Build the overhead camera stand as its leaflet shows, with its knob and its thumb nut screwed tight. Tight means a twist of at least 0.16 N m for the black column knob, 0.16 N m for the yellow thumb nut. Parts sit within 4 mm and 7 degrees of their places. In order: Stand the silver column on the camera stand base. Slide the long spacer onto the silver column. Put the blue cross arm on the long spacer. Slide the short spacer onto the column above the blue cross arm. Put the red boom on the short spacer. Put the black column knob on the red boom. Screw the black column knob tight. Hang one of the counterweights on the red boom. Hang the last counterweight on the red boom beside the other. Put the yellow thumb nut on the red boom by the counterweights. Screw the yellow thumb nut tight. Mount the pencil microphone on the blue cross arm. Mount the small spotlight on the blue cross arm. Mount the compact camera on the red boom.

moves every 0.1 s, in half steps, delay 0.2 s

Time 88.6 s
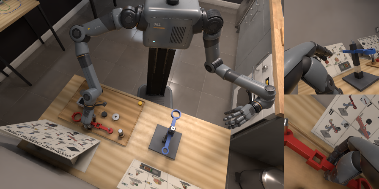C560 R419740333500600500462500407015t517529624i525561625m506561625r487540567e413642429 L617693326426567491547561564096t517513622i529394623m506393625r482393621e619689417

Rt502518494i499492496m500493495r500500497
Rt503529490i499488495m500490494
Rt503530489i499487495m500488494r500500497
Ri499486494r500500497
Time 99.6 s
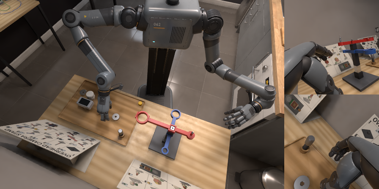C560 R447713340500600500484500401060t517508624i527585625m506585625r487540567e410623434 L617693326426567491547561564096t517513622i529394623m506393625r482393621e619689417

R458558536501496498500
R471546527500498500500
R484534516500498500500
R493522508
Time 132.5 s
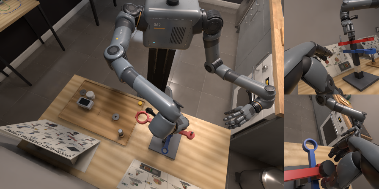C560 R539674305504600498578499563053t517512623i527581625m506581624r487540567e479622365 L617694326426567491547561564096t517513622i529394623m506393625r482393621e619690417

Rt500511500i499488500m500488500
R497500501t501500500i500502500m500502500
Rt501507498i500500499m500501499r500500498
Rt502518495i500494498m500496497r500500497
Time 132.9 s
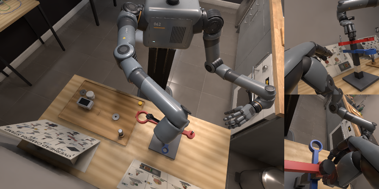C560 R538674305502600497575500567035t517520624i526573625m506571624r487540567e482621365 L617693326426567491547561564096t517513622i529394623m506393625r482393621e619689417

Rt502525493i499489498m500490497
Rt502522494m500493498r500500497
R501498503500516500500t503525493i499484497m500490498r500500497
R501498503500536500500r500500497
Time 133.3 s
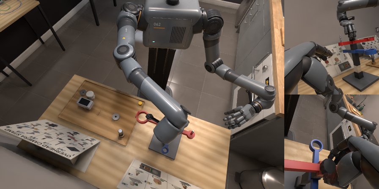C560 R538674305502600497575500566031t517524623i526574624m506570623r487540564e482621365 L617694326426567491547561564096t517513622i529394623m506393625r482393621e619689417

R497498501501562498500t504526492m500489497r500500497
R497498501501584498500t505527492r500500497e390492522
R497500501499594497500
R497498501499596497500r500501498
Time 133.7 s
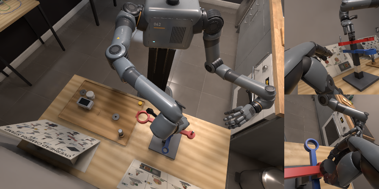C560 R538674305501600497596500529030t515523623i526572624m506569623r487540559e464621368 L617694326426567491547561564096t517513622i529394623m506393625r482393621e619690417

R499500502499590497500
R501500503499582497500
R501500503501576498500r500501499
R500500500501574498500
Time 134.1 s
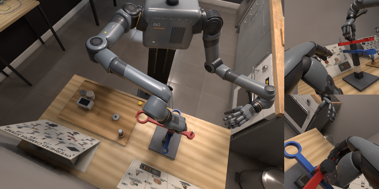C560 R538674305500600497595499470030t515524623i526572624m506569623r487541558e450613374 L617693326426567491547561564096t517513622i529394623m506393625r482393621e619690417

R500500500498574499500e493490505
R501500503500580500500
R501500503500590500500
R502500501500596500500
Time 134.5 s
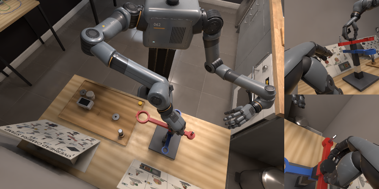C560 R537674306499600498564499423030t515524623i526572624m506569623r487542557e448610375 L617693326426567491547561564096t517513622i529394623m506393625r482393621e619689417

R503500499498598499500e554504474
R501500498500598500500t506527492r500501499
R501500498500598500500
R502500501501598503500e587508474
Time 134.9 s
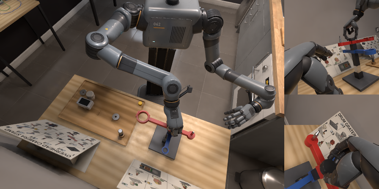C560 R537674306500600499499499400030t515524623i526572624m506569623r487542557e458612370 L617693326426567491547561564096t517513622i529394623m506393625r482393621e619689417

R502500501501598503500
R502500501502586501500
R502500501502566501500
R499500502501540503500e541506496
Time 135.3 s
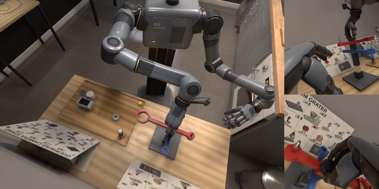C560 R538674306500600500428500431030t517524623i526573625m506569623r486543556e475615366 L617693326426567491547561564096t517513622i529394623m506393625r482393621e619690417

R499500502499516502500
Rt505523493i499486497m500492497
Rt505520495i499488497m500493498
Rt504521494i499487497m500492497
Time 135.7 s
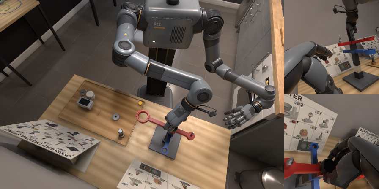C560 R538674306500600500417500444030t517524623i526573625m506569623r486543556e480616365 L617693326426567491547561564096t517513622i529394623m506393625r482393621e619689417

R500498500t502511498i499494499m500496499
R500496500t499500500i500499500m500501500
R500494500500488500500t499499500i500501500
R500496500500468500500t500499500i500502500m500502500
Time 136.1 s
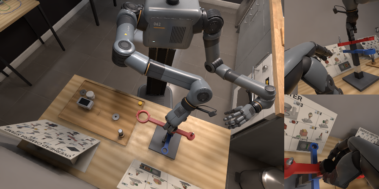C560 R538674306499600500418500443033t517522624i526574625m506570624r486543556e480616365 L617694326426567491547561564096t517513622i529394623m506393625r482393621e619689417

R498498499500444500500t500499500i500502500m500502500
R498500499500420500500t500497500i500503500m500503500e429480512
R497500501500408500500t500490500i501508500m500510500r500498504
R497500501500404500500i501507500m500512500r500499505
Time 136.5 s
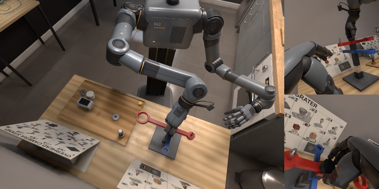C560 R538674306499600500446499416037t517521624i526576625m506572624r486543556e470613367 L617693326426567491547561564096t517513622i529394623m506393625r482393621e619689417

R498502499500402500500t500494500i500503500m500507501r500499505e421492528
R499500497498402499500r500499506
R500500500500404500500i500499500r500499505
R500500500500404500500m500499500r500499504
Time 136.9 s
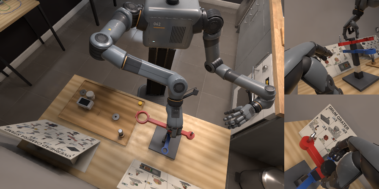C560 R537674306498600498525499403054t517512624i527582625m506582625r487541564e453611372 L617693326426567491547561564096t517513622i529394623m506393625r482393621e619690417

R501500498501410498500e478480515
R500498496499420497500
R500496496498428499500
R501500498500430500500
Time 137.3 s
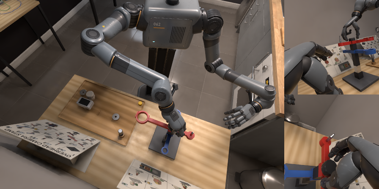C560 R537674305499600497578499438054t517512624i527582625m506582625r487540566e448609375 L617693326426567491547561564096t517513622i529394623m506393625r482393621e619689417

R503500499502426501500e517552487
R501500498502422501500e531572479
R498502499502414501500
R500502500500406500500
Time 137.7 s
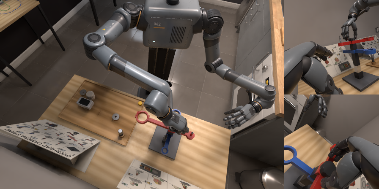C560 R538674305500600497598499482053t517512624i527582625m506582625r487540566e452618372 L617693326426567491547561564096t517513622i529394623m506393625r482393621e619689417

R502500501499402502500
R503500502499410502500
R503500502501428503500
R499500502501452503500t500505500i500496500m500495500
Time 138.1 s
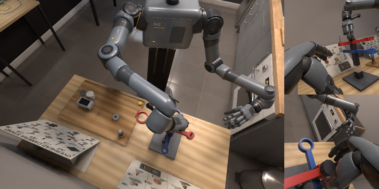C560 R539674305503600497584499555053t517512624i527582625m506582625r487540566e471624366 L617694326426567491547561564096t517513622i529394623m506393625r482393621e619689417

R497500501501478503500t500510500i499490500m500490500
Rt500512500i499488500m500488500
Rt500510500i499490500m500495500
R499500502499500502500t500496500i500497500m500495500
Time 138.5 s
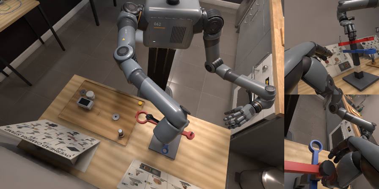C560 R538674305503600498574499567037t517519624i526573625m506572625r487540566e482623365 L617694326426567491547561564096t517513622i529394623m506393625r482393621e619689417

R502500501t501506499i500495499m500497499
Rt502518495i499490497m500492497r500500497
Rt503530491i499486496m500489495
R498498499500506500500r500500497e487494502
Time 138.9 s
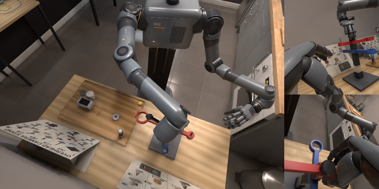C560 R539674305502600498574500567033t517520624i526571625m506568624r487540566e482623365 L617693326426567491547561564096t517513622i529394623m506393625r482393621e619689417

R499498502500524500500t503528492i499484496m500488496r500500497e458494501
R500498500500548500500t502522494i499486497m500490497r500500497
R497498501500570500500t503521495i499487497m500491497r500500497
R497498501499586497500t504524494i499486497m500490497r500500497
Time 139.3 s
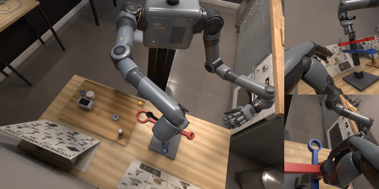C560 R539674305501600497586500552031t516522623i526571625m506568624r487540561e474622366 L617694326426567491547561564096t517513622i529394623m506393625r482393621e619690417

R496498502499592497500t504527492i499485496m500488496e396484532
R496500502501592498500t505528492i499484496r500501498
R499500502501586498500
R502500501499582497500i499485496r500501499
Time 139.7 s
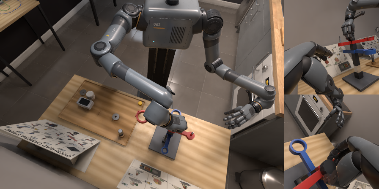C560 R537674305500600497599500488031t516522623i526570625m506567624r487541558e453619372 L617693326426567491547561564096t517513622i529394623m506393625r482393621e619690417

R502500501498578499500
R499500502499576497500t504527492m500489496r500501499
R499500502499582497500
R499500502500588500500
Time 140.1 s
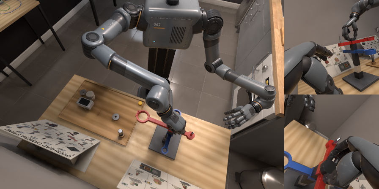C560 R537674305499600498576499435031t516522623i526570625m506567624r487542557e447612375 L617693326426567491547561564096t517513622i529394623m506393625r482393621e619690417

R502500501500592500500
R503500499500594500500
R502500501500586500500
R502500501499574502500
